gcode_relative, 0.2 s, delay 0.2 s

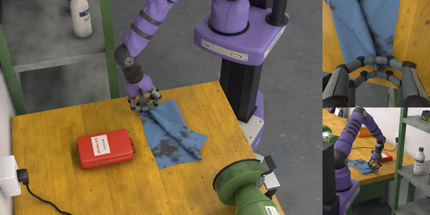R 524 -83 21, -19 17 -97, 70 -66 -26, 0, tips 18 -8 131, 18 6 130, -18 7 131, -18 -5 132. Camera 1510 580 1201, -60 -37 -71, -52 86 -1

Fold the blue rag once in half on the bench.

G91 G1 X5.4 Y-3.6 Z-4.5 A0.2 B-0.2 C0.3 S0.0
